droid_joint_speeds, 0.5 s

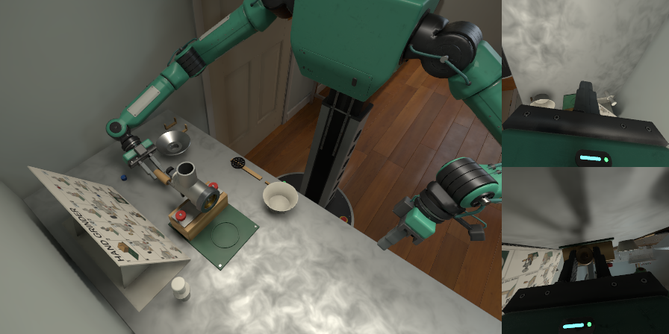R joints 34 43 -40 52 118 -83 73, 602 -367 46, 0 87 -50, -100 1 0, 27. L joints 5 63 -3 130 65 -82 -53, 480 353 264, 40 -22 -89, 91 3 40, 0. Torso joints 821. Base. Camera 889 285 864, -50 -39 -77, -63 77 2

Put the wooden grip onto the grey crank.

[-0.04, -0.02, 0.00, 0.13, -0.02, 0.09, 0.09, 1.00, 0.00, 0.00, 0.00, 0.00, 0.00, 0.00, 0.00, 1.00, 0.000, 0.000, 0.000, 0.000]
